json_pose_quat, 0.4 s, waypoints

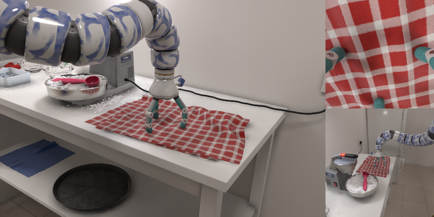R 603 -413 16, 0 0 -100, -57 -82 0, 110, tips 0 -63 146, 55 32 147, -54 31 147. Camera -137 -893 406, 78 51 -36, 56 -83 3
{"arm": {"position": [0.603, -0.413, 0.016], "rotation": [0.002, 0.955, -0.298, 0.000], "gripper": 0.110, "thumb": [0.000, -0.063, 0.146], "index": [0.055, 0.032, 0.147], "middle": [-0.054, 0.031, 0.147]}}

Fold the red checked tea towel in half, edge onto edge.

{"arm": {"position": [0.578, -0.394, 0.015], "rotation": [-0.002, 0.944, -0.329, -0.003], "gripper": 0.111, "index": [0.054, 0.032, 0.147], "middle": [-0.056, 0.031, 0.146]}}
